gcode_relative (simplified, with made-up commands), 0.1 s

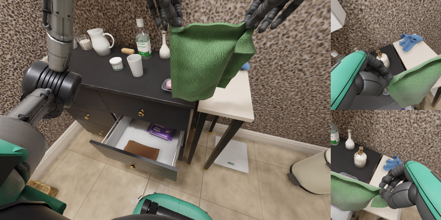R 489 -48 1174, 6 34 -94, 100 -2 6, 0, tips 17 44 122, 23 59 126, 4 56 125, -12 51 122, -28 53 109. L 483 116 1168, 8 -32 -94, -100 -1 -7, 0, tips 16 -51 120, 23 -55 125, 3 -55 125, -13 -50 121, -28 -52 110. Base. Head 18 42. Camera 144 26 1266, 60 23 -77, 30 -95 -5

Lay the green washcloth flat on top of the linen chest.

M100 (base) -3.5 15.1 0.1
